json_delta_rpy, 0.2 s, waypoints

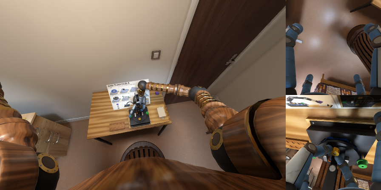R 517 -12 101, -34 22 -91, -66 -74 7, 17, tips 0 -17 178, 129 0 170, -1 19 179, -129 0 170. L 0 673 421, 0 -1 -100, 95 -32 1, 195, tips 0 110 179, 110 0 179, 0 -110 179, -110 0 179. Base. Camera 106 -6 987, 54 -7 -84, -13 -99 0

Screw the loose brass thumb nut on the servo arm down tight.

{"right": {"position": {"x": 0.8, "y": -0.9, "z": -0.7}, "rotation": {"roll": -0.3, "pitch": 0.1, "yaw": -3.3}, "grip": 0.01, "thumb": {"thumb_x": 0.0, "thumb_y": 15.6, "thumb_z": -9.0}, "index": {"index_x": -8.6, "index_y": 0.0, "index_z": 5.1}, "middle": {"middle_x": 1.5, "middle_y": -26.0, "middle_z": -15.5}, "ring": {"ring_x": 8.6, "ring_y": 0.0, "ring_z": 5.1}}}
